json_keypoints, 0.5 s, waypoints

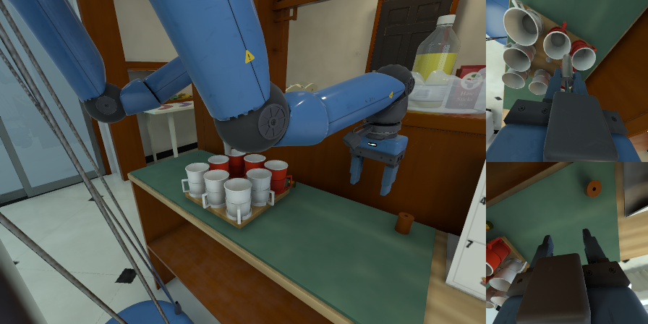R 541 -353 141, 9 -1 -100, -18 -98 -1, 59. L 478 78 230, 9 -2 -100, 95 30 8, 24. Base. Camera -3 -444 393, 68 63 -38, 67 -74 -2
{"right": {"points": [530.0, -351.4, 260.5, 548.2, -313.6, 141.3, 533.9, -391.8, 140.8]}, "left": {"points": [466.5, 81.2, 349.6, 498.5, 84.9, 231.9, 456.6, 71.5, 228.4]}, "base": [0.0, 0.0, 0.000]}

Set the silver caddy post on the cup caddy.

{"right": {"points": [579.4, -431.4, 244.5, 594.6, -391.6, 125.4, 594.4, -471.1, 125.4]}, "left": {"points": [445.6, 4.9, 321.2, 461.9, 13.1, 201.5, 437.9, -8.5, 201.1]}, "base": [-0.1, 0.1, 0.000]}
